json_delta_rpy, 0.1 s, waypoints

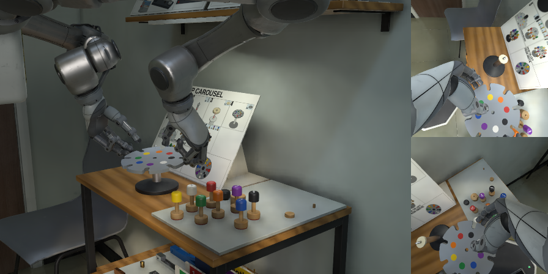R 468 -67 975, 1 75 -66, 57 -55 -61, 50, tips 13 18 134, 25 84 135, 7 84 135, -11 43 72. L 409 59 975, 57 -49 -66, 3 -79 61, 50, tips 13 -18 134, 26 -84 136, 8 -84 136, -11 -43 72. Base. Camera -110 -930 1238, 59 78 -22, 79 -61 -1

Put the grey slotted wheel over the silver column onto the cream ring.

{"right": {"position": {"x": -3.1, "y": 5.4, "z": 0.2}, "rotation": {"roll": 1.0, "pitch": 0.5, "yaw": 0.4}, "grip": 0.34, "thumb": {"thumb_x": -0.3, "thumb_y": 0.0, "thumb_z": 0.0}, "index": {"index_x": -0.1, "index_y": 0.5, "index_z": -0.3}, "middle": {"middle_x": -1.2, "middle_y": -17.7, "middle_z": -4.0}, "ring": {"ring_x": 0.0, "ring_y": 0.0, "ring_z": 0.1}}, "left": {"position": {"x": 1.9, "y": -5.2, "z": 0.1}, "rotation": {"roll": -1.0, "pitch": -0.5, "yaw": -0.2}, "grip": 0.34, "thumb": {"thumb_x": -0.1, "thumb_y": -0.3, "thumb_z": -0.3}, "index": {"index_x": 0.5, "index_y": 0.1, "index_z": -0.3}, "middle": {"middle_x": -1.5, "middle_y": 16.6, "middle_z": -4.5}, "ring": {"ring_x": 0.0, "ring_y": -0.4, "ring_z": -0.2}}, "base": {"forward": 0.0, "left": 8.4, "turn_left": 0.1}}
